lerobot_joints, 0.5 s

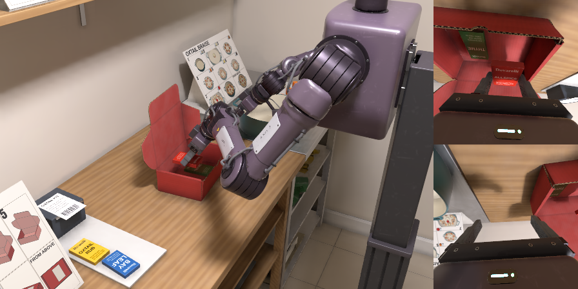R joints 28 70 -61 114 -18 -40 89, 514 -267 146, 67 5 -74, -8 100 0, 110. L joints 28 15 -59 88 -8 -76 73, 543 4 106, 54 6 -84, -11 99 0, 57. Torso joints 909. Base. Camera -135 1123 885, 40 -78 -49, -88 -47 2
{"right_j1.pos": 28.0, "right_j2.pos": 70.0, "right_j3.pos": -61.1, "right_j4.pos": 114.4, "right_j5.pos": -17.8, "right_j6.pos": -40.0, "right_j7.pos": 89.0, "right_grip.pos": 100, "left_j1.pos": 28.4, "left_j2.pos": 15.2, "left_j3.pos": -59.1, "left_j4.pos": 88.5, "left_j5.pos": -7.7, "left_j6.pos": -76.0, "left_j7.pos": 72.6, "left_grip.pos": 52, "t1.pos": 908.8, "forward.pos": 0.0, "left.pos": 0.0, "turn_left.pos": 0.0}

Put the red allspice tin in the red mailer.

{"right_j1.pos": 27.9, "right_j2.pos": 70.0, "right_j3.pos": -61.1, "right_j4.pos": 114.4, "right_j5.pos": -17.8, "right_j6.pos": -40.0, "right_j7.pos": 89.1, "right_grip.pos": 100, "left_j1.pos": 29.6, "left_j2.pos": 13.6, "left_j3.pos": -67.1, "left_j4.pos": 76.3, "left_j5.pos": -1.4, "left_j6.pos": -65.6, "left_j7.pos": 74.0, "left_grip.pos": 42, "t1.pos": 908.8, "forward.pos": 0.0, "left.pos": 0.0, "turn_left.pos": 0.0}
